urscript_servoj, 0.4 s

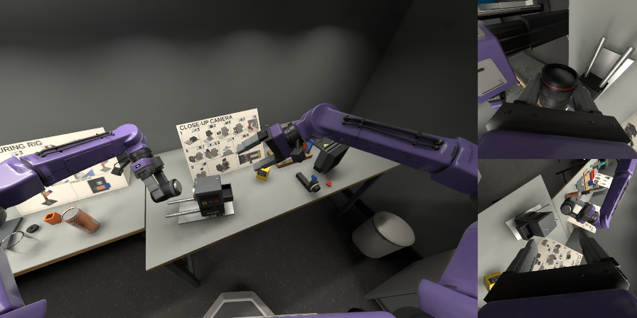R joints 119 55 70 110 -16 -57 50, 469 -49 1198, 0 82 -57, 0 57 82, 82. L joints 111 51 55 83 10 -121 -16, 446 243 1071, -58 -47 -66, 75 -1 -66, 58. Torso joints 818. Base. Camera 131 -2 1537, 70 -3 -71, -4 -100 0
servoj([2.0733, 0.9560, 1.2283, 1.9172, -0.2788, -0.9935, 0.8799]) # right
rq_move(31) # right
servoj([1.9430, 0.8912, 0.9685, 1.4529, 0.1744, -2.1048, -0.2761]) # left
rq_move(96) # left
set_torso([0.818])
set_base([0.000, 0.000, 0.0000])

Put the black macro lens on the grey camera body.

servoj([2.0782, 0.9623, 1.2288, 1.9250, -0.2794, -0.9942, 0.8829]) # right
servoj([1.7135, 0.5311, 0.8482, 1.0148, 0.4452, -2.4401, -0.1130]) # left
rq_move(124) # left
set_base([0.000, 0.000, -0.0001])
